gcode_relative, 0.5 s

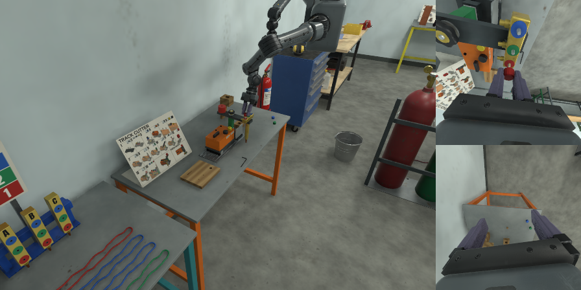R 362 -300 424, 0 0 -100, -100 0 0, 94. L 373 419 256, 12 40 -91, -97 26 -1, 22. Base. Camera 49 1927 1079, 26 -78 -57, -95 -31 -1

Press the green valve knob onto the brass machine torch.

T2 G91 G1 X0.1 Y-0.3 Z-4.8 A0.6 B-0.3 C0.0 S0.0
